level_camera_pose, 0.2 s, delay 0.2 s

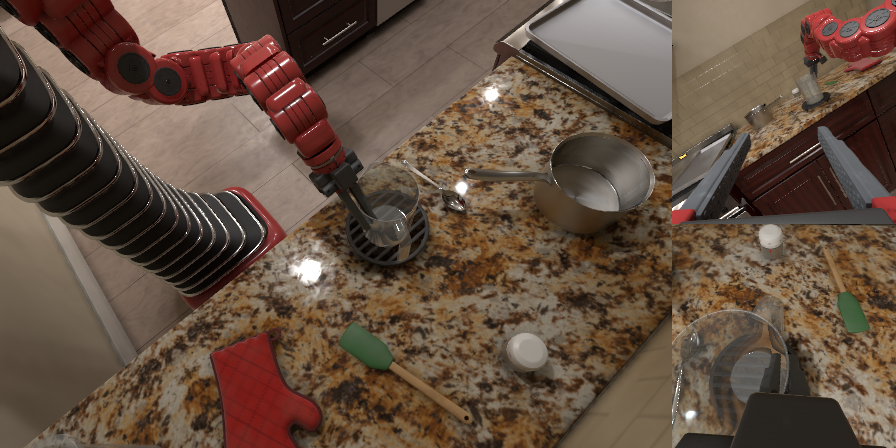R -9 636 308, 42 81 -42, -77 8 -63, 7. L -172 555 956, 49 7 -87, -81 41 -42, 80. Camera 1680, -10 90 43, 99 11 0
R498659327542581458423508437007 L457639489549507413419541458080

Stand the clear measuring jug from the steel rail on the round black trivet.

R498659327542581458423507437034
